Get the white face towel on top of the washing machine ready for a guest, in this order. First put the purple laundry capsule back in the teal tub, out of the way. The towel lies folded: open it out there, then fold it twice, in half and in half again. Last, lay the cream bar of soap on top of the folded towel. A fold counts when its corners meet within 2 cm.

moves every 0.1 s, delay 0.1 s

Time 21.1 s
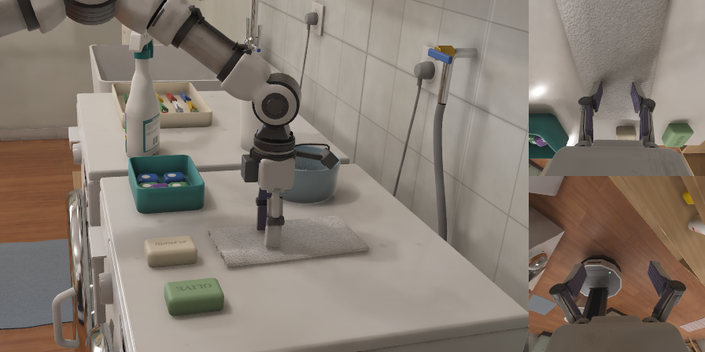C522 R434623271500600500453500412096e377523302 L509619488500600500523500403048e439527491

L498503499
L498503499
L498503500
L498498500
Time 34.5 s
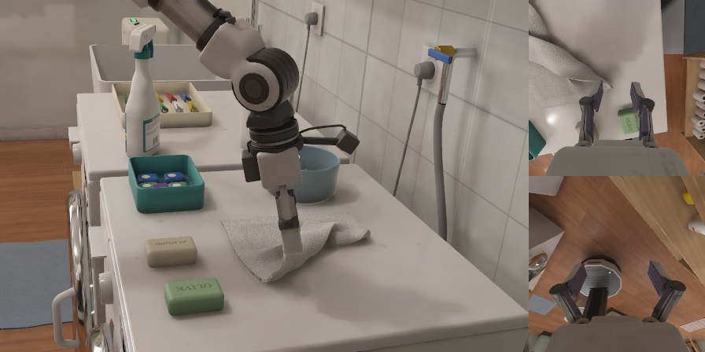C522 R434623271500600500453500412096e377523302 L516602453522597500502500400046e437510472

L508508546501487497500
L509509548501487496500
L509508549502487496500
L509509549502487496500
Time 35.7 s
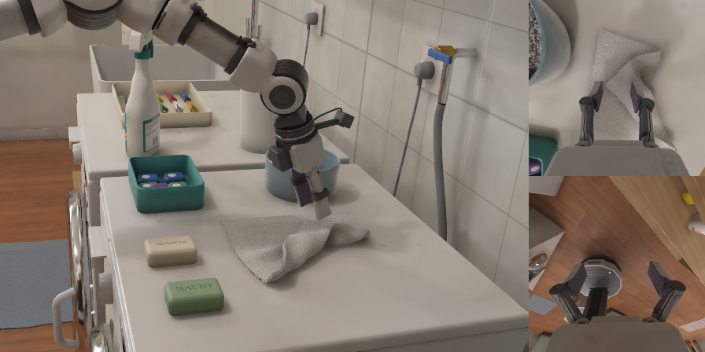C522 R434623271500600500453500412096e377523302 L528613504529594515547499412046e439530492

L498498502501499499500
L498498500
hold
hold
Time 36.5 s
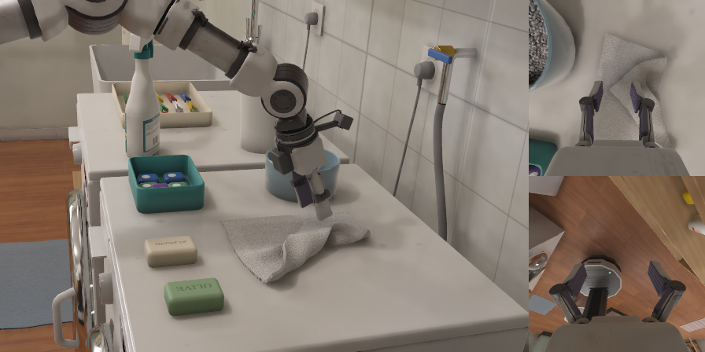C522 R434623271500600500453500412096e377523302 L528616506530594516549500413046e440531492

L498506499
L498503499
hold
hold
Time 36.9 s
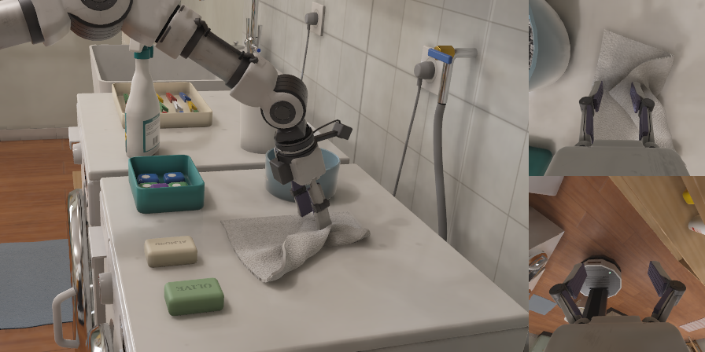C522 R434623271500600500453500412096e377523302 L528619506530594516549500413046e441533491

hold
L498499500500500500460
L498499500500500500460
L497498499500500500460
L497498499501500500490
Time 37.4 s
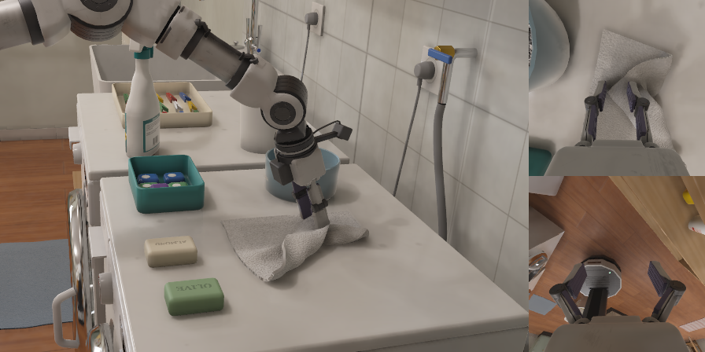C522 R434623271500600500453500412096e377523302 L529620506530594516549500413024e441533491

L498498500501500500495
L498499500
hold
hold
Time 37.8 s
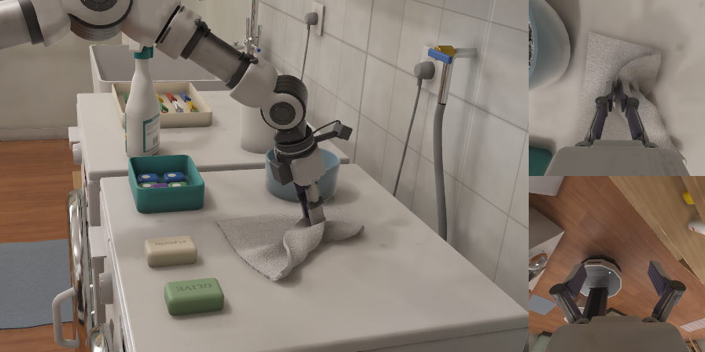C522 R434623271500600500453500412096e377523302 L528619506530594517549500413005e441533491

hold
hold
L499492499500499499500
L500484498501498497500
L503474495503497495500
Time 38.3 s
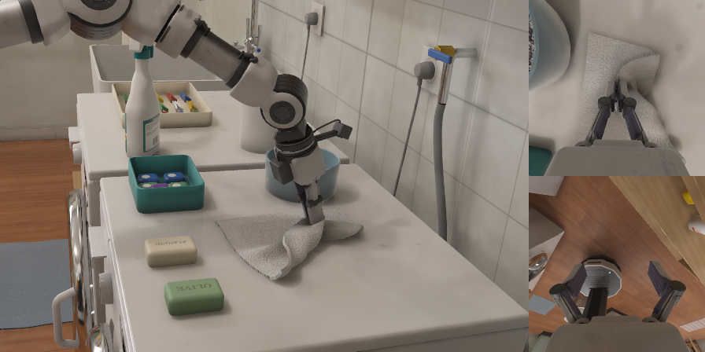C522 R434623271500600500453500412096e377523302 L529618505531594517549500413004e441533491

L506469491504496494500
L512467484505495493500
L518470478505495493500
L523476474505495492500
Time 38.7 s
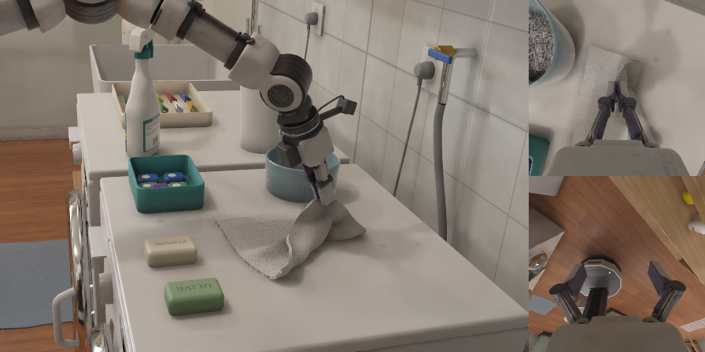C522 R434623271500600500453500412096e377523302 L533607501537590524554500416004e439526490

L525483472505495492500
L527491471506495492500
L528499470506495493500
L527508471506495492500
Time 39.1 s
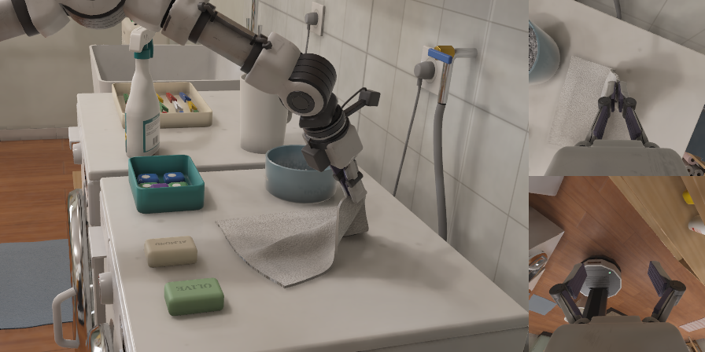C522 R434623271500600500453500412096e377523302 L544601490544583533560500420004e444526475

L524514472506495492500
L519520476505496493500
L515523480505497493500
L509520487504497494500
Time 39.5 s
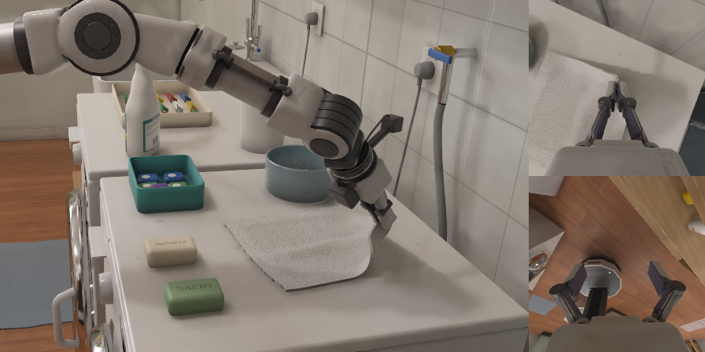C522 R434623271500600500453500412096e377523302 L553608479549576542565500424004e451539459

L505515492503498496500
L501507497
L498502499
hold
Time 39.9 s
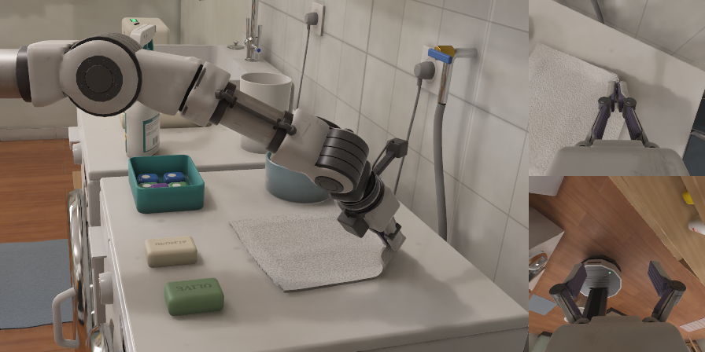C522 R434623271500600500453500412096e377523302 L556614476551573546567500426004e453549454

hold
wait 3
L495498500500499499500
L495497500
hold
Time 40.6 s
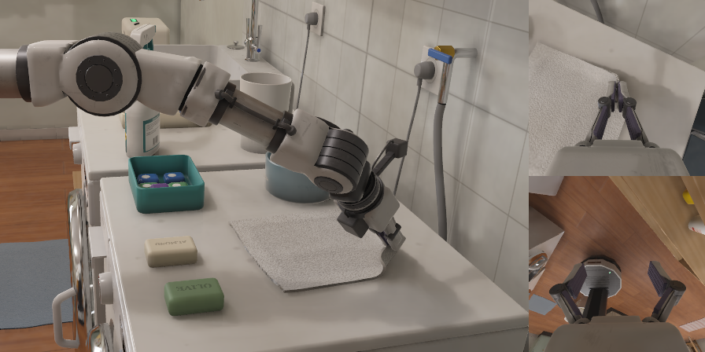C522 R434623271500600500453500412096e377523302 L556614476551572546567500426004e453549454

hold
hold
L497499500501500500531
hold
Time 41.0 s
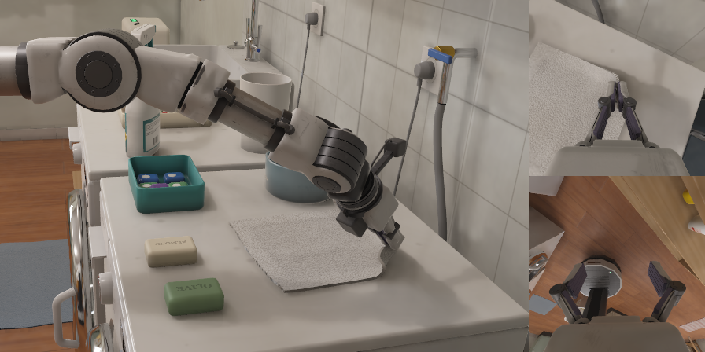C522 R434623271500600500453500412096e377523302 L556614476551572546567499426004e452548454

L497498499500500500500
hold
hold
hold
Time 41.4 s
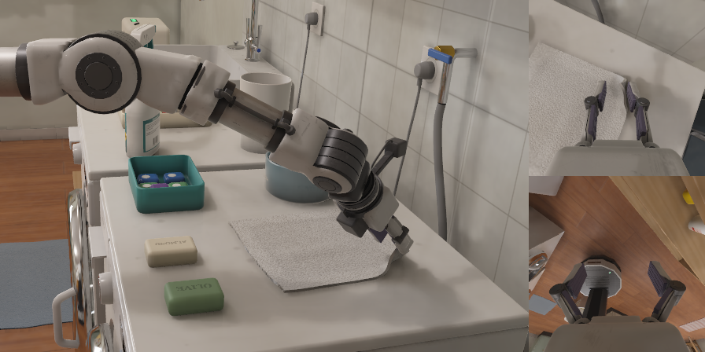C522 R434623271500600500453500412096e377523302 L556614476551572546567500426035e452549454

hold
L498491498502500498500
L500484496503500497500
L497478491503502498500
L493477486501505501500
L487478483495510509500
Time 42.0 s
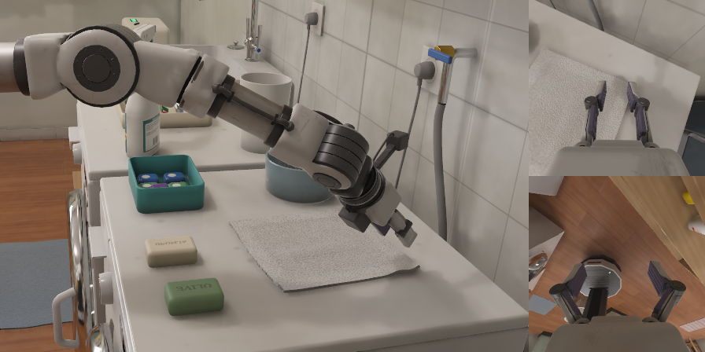C522 R434623271500600500453500412096e377523302 L556609474553570548566500425035e452545453

L481483481488514518500
L475486477485517522500
L471488472485519523500
L465490466488522520500
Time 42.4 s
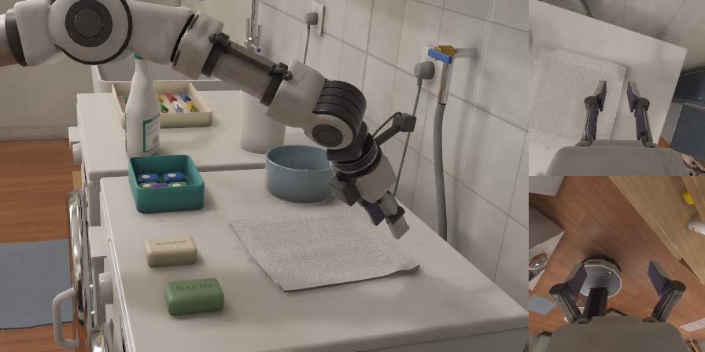C522 R434623271500600500453500412096e377523302 L550602467545584530552503415035e450534456

L460493461491524516500
L456497459495524512500
L456501460497524510500
L460502464498522508500
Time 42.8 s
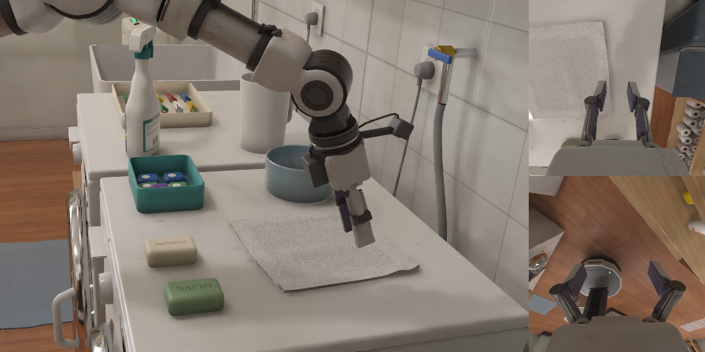C522 R434623271500600500453500412096e377523302 L536600452531595508523501403035e445521459

L465503467499519507500
L472502474499515506500
L478501480499511505500
L486500489499506503500
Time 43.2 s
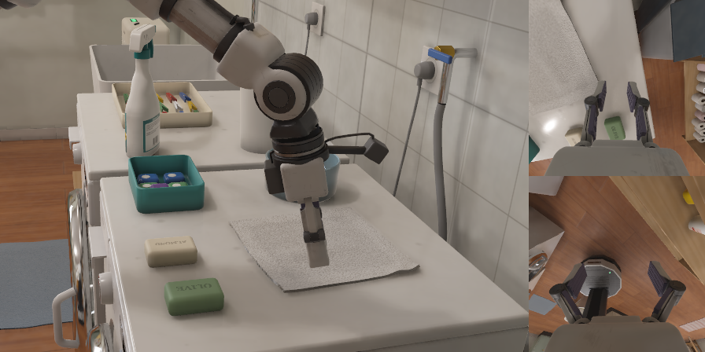C522 R434623271500600500453500412096e377523302 L522601440523597501496501400035e441512458

L493500496499503501500
hold
L499499500
hold
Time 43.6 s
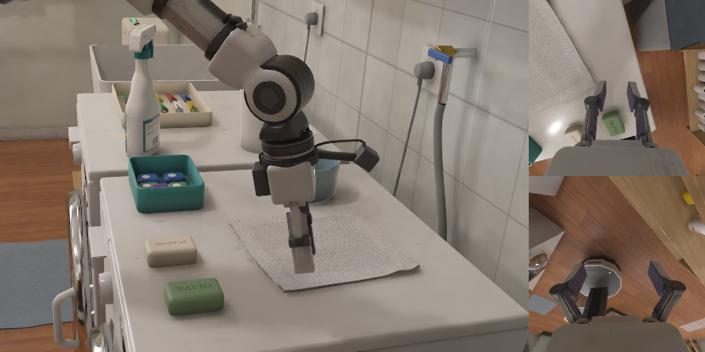C522 R434623271500600500453500412096e377523302 L519601437521598498490500401035e440511458

L498502503500502499515
L497507511500505498500
L496513521499509496500
L495519529498513494500
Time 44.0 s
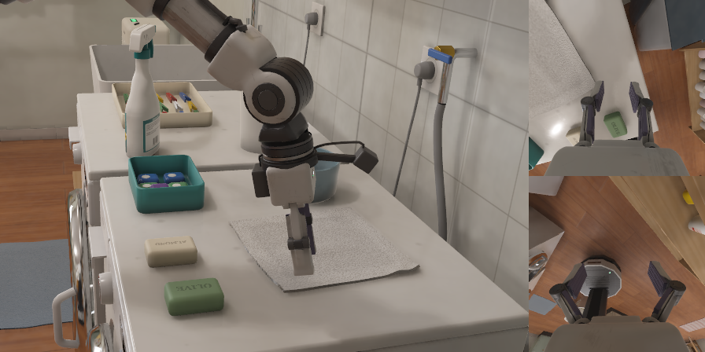C522 R434623271500600500453500412096e377523302 L519603439522598497487500401050e440511460

L494521531498515493500
L493521529499514494500
L494517524499511495500
L496511517499508496500
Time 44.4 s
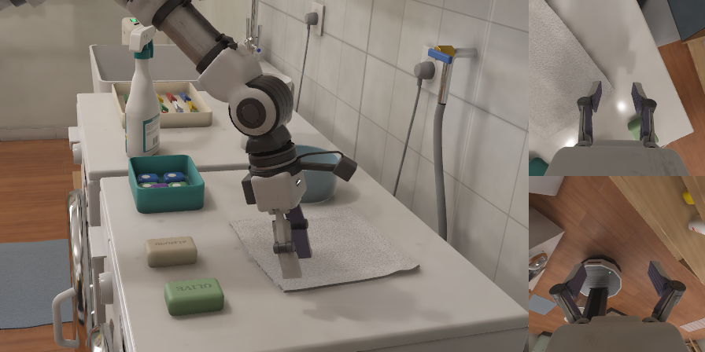C522 R434623272500600500453500412096e377523302 L518611451529595490468499405050e439514475

L497505510500505497500
hold
hold
hold
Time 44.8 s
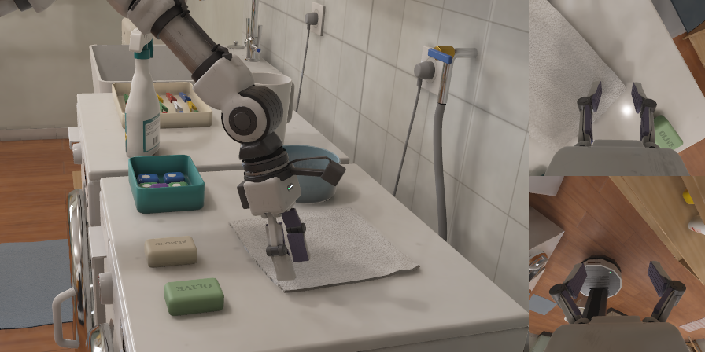C522 R434623271500600500453500412096e377523302 L517615456531594487461500408050e438517481

L498499500
hold
L499500501
hold
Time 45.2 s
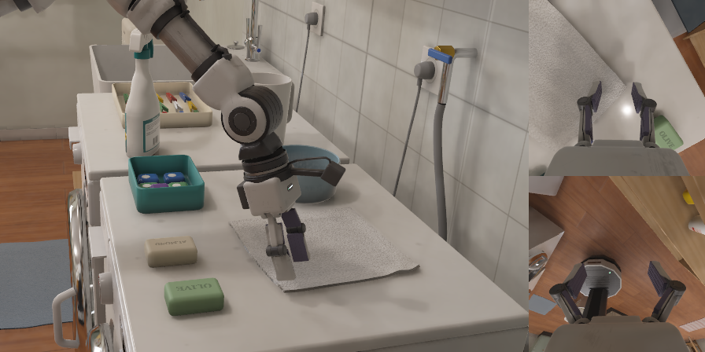C522 R434623271500600500453500412096e377523302 L517615456531594487461500408050e438517481

L499499500
hold
hold
L497503499
L496508499500501500500
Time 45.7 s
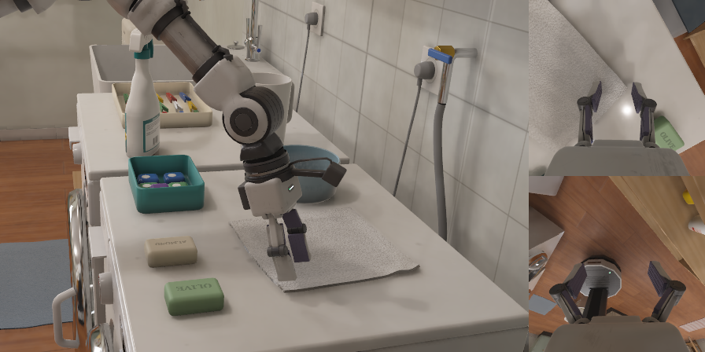C522 R434623271500600500453500412096e377523302 L517615456531594487461500408050e438517481

L497511499
L498511500
L498507500
L498503500
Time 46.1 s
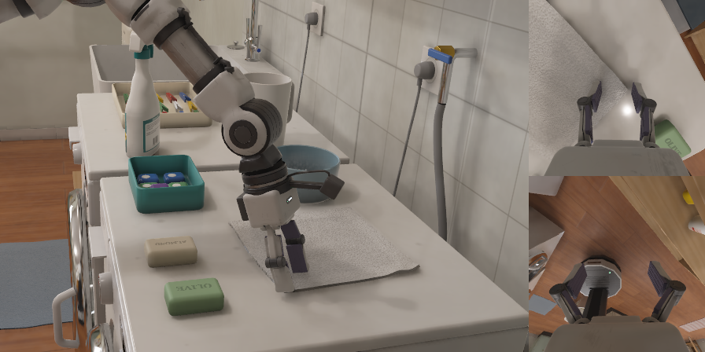C522 R434623271500600500453500412096e377523302 L517620456531594486460500408050e440519480

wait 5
L498499499
hold
hold
hold
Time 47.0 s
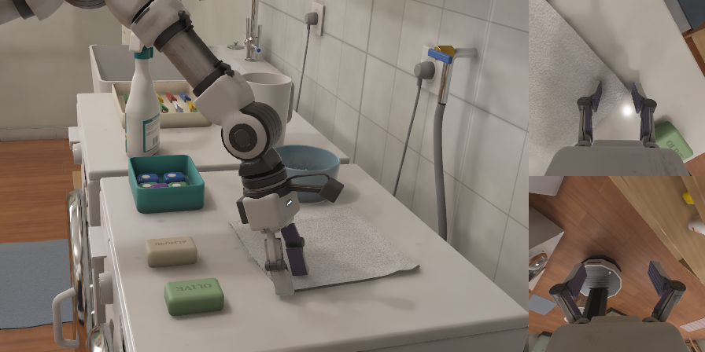C522 R434623271500600500453500412096e377523302 L517621456531594487460500408050e440520480

L498499499500500500460
L498499499500500500460
L498499500500500500460
L497499500499500500490
L498500500499500500495
